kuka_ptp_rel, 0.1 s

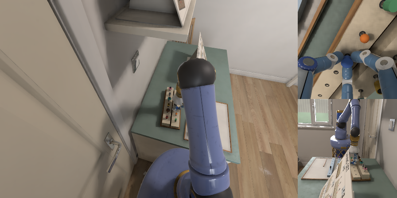R joints -32 43 -21 105 23 35 -98, 511 120 58, 3 -1 -100, -9 100 -2, 16, tips 0 -16 147, 14 7 146, -14 8 147. Torso joints 586. Base. Camera 11 172 781, 57 17 -80, 28 -96 0

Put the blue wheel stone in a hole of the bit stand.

GRIP(1.9)
SET_thumb({thumb_x 0.0, thumb_y -3.0, thumb_z 1.1})
SET_index({index_x 2.6, index_y 1.1, index_z 0.6})
SET_middle({middle_x -3.0, middle_y 1.5, middle_z 1.0})
